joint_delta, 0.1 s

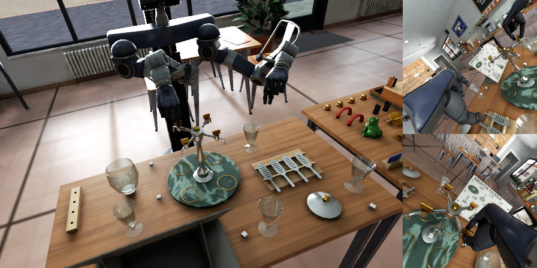R joints -62 80 57 99 -62 -83 -25, 551 -79 270, 16 0 -99, 99 -3 16, 5, tips 16 31 124, 16 58 127, 6 44 65, -10 42 57, -22 41 51. L joints 56 64 -41 83 91 -74 -35, 578 271 281, 36 -36 -86, -61 61 -50, 48, tips 15 -4 124, 15 -89 125, 6 -43 74, -10 -40 66, -21 -39 59. Torso joints 451. Base. Camera 1288 -164 765, -78 18 -61, 30 95 -10

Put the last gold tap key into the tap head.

R500500500501500500500513t499493500i499512498m500498506r500498505l501498503 L500500500500500500500499t500500500m500500500r500500500l500500500 B500500500
